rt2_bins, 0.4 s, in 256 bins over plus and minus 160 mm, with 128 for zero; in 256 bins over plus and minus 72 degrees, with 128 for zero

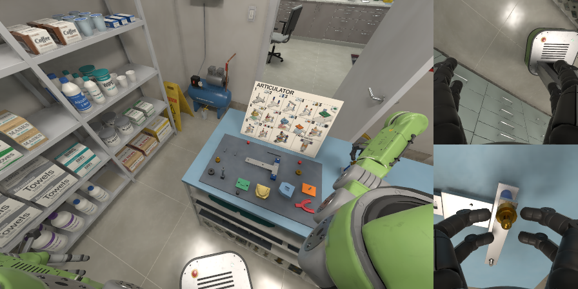R 379 -722 80, -3 -6 -100, 95 -33 -1, 35, tips 18 -25 131, 18 26 131, -18 25 130, -18 -25 130. L 202 461 87, 0 0 -100, 0 -100 0, 126, tips 18 74 147, 18 -74 147, -18 -74 147, -18 74 147. Base. Head -10 50. Camera 108 -15 698, 63 -11 -77, -17 -98 0

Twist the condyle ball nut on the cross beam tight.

0 135 126 128 128 128 171 196 128 132 127 128 124 128 128 125 128 128 131 129 128 128 128 128 128 128 0 128 128 128 128 128 128 128 128 128 128 128 128 128 128 128 128 128
